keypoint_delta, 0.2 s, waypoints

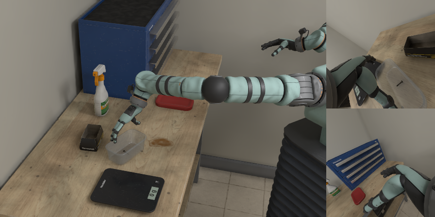R 470 747 1667, -88 42 -23, -21 9 97, 81, tips 13 -10 103, 18 89 104, 3 90 105. L -104 930 1292, 0 100 0, 61 0 80, 81, tips 13 31 89, 17 -110 90, 3 -109 92. Camera 1026, 2 53 85, 100 -3 0

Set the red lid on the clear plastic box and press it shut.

R500500500500500500500500500 L502498503495500506500500502t500496505i501506505m500504504
